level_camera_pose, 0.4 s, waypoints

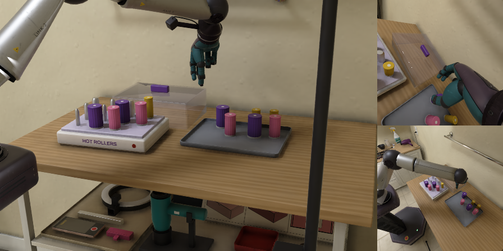R 24 332 1321, -2 100 0, -15 0 99, 48, tips 15 16 124, 24 78 126, 7 78 125, -10 40 66, -21 39 60. Base. Camera 488, -1 34 94, 100 2 0
R506583580498600500485500599048t500500500i500500500m500500500r500500500l500500500 B500500500

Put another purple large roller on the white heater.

R524595583500600500504500600048i500500499
